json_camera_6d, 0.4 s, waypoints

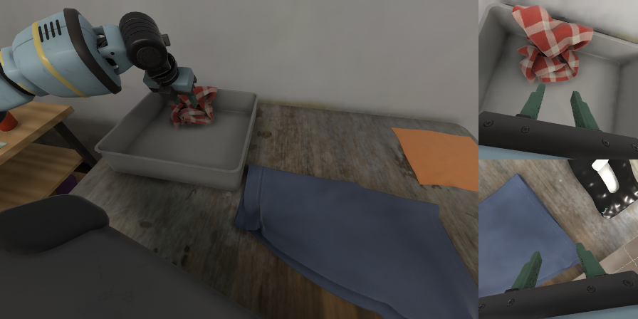R 416 186 252, 12 52 84, 80 45 -40, 59. L -160 -173 545, 8 21 97, 99 12 -11, 45. Base. Head 26 49. Camera 1186, 0 -66 -75
{"right": {"position": [0.416, 0.186, 0.252], "rotation": [0.587, -0.725, 0.360, 0.800, 0.451, -0.396], "gripper": 0.059}, "left": {"position": [-0.160, -0.173, 0.545], "rotation": [0.142, -0.970, 0.198, 0.986, 0.121, -0.112], "gripper": 0.045}, "base": [0.000, 0.000, 0.000], "head": [0.449, 0.850]}

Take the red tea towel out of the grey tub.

{"right": {"position": [0.416, 0.186, 0.252], "rotation": [0.587, -0.725, 0.360, 0.800, 0.451, -0.396], "gripper": 0.059}, "left": {"position": [-0.188, -0.167, 0.599], "rotation": [0.157, -0.935, 0.317, 0.985, 0.128, -0.113], "gripper": 0.045}, "base": [0.000, 0.000, 0.000], "head": [0.451, 0.849]}
